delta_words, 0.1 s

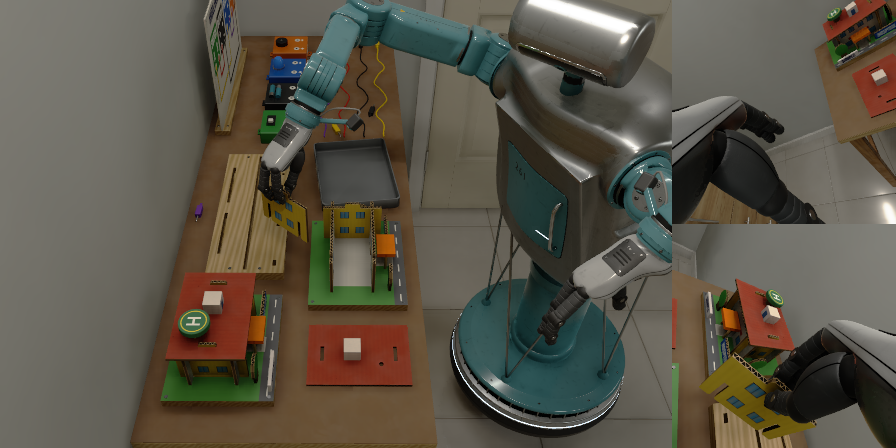R -103 785 881, -7 100 -6, -68 -9 -73, 1, tips 16 38 124, 22 54 125, 4 55 125. L 327 688 525, 0 100 0, 92 0 39, 96, tips 15 12 123, 21 -106 124, 4 -106 125. Base. Camera 981, 0 70 71, 100 1 0

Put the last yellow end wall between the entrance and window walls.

R right 28 up 4 near 15 ccw 9 tipright 1 close 1t501515495i499489495m500495497 L right 0 B500500500
